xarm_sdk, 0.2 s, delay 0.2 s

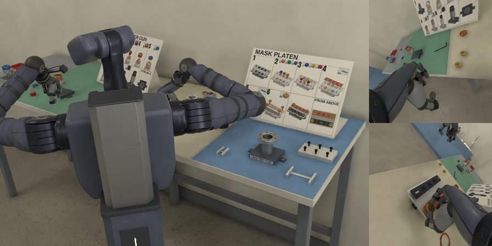R 507 -180 56, 0 0 -100, 40 92 0, 9, tips 14 29 107, 18 64 109, 6 44 65, -10 41 58, -21 41 53. L 599 271 122, 0 0 -100, -98 17 0, 26, tips 16 -18 107, 16 -76 108, 6 -43 74, -10 -40 66, -21 -39 59. Base. Camera -1040 -33 785, 88 -13 -45, -17 -98 -5
right.set_servo_cartesian([507.2, -179.8, 56.2, -179.9, 0.0, 156.4])
right.set_gripper_position(84)
right.move_thumb(13.6, 29.4, 107.0)
right.move_index(18.3, 64.0, 109.3)
right.move_middle(6.4, 43.9, 64.6)
right.move_ring(-9.5, 40.6, 58.0)
right.move_little(-21.4, 40.6, 52.9)
left.set_servo_cartesian([598.9, 271.2, 121.7, -180.0, 0.1, -99.9])
left.set_gripper_position(234)
left.move_thumb(16.0, -18.0, 106.7)
left.move_index(16.2, -75.6, 108.0)
left.move_middle(6.5, -43.5, 73.8)
left.move_ring(-9.9, -40.4, 65.7)
left.move_little(-21.1, -39.2, 59.5)
base.move(0.0, 0.0, 0.0)

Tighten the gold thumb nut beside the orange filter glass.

right.set_servo_cartesian([510.2, -182.3, 55.2, -180.0, 0.1, 141.7])
right.set_gripper_position(0)
right.move_thumb(20.7, 47.9, 96.9)
right.move_index(22.3, 43.5, 97.0)
right.move_middle(6.4, 44.9, 63.1)
right.move_ring(-10.5, 41.7, 56.7)
right.move_little(-21.4, 41.4, 51.2)
left.set_servo_cartesian([599.9, 271.0, 121.0, -180.1, 0.1, -99.9])
left.set_gripper_position(237)
left.move_thumb(15.2, -18.3, 106.6)
left.move_index(16.2, -75.5, 108.0)
left.move_middle(6.5, -43.5, 73.9)
left.move_ring(-10.0, -40.1, 65.9)
left.move_little(-20.8, -39.2, 59.6)
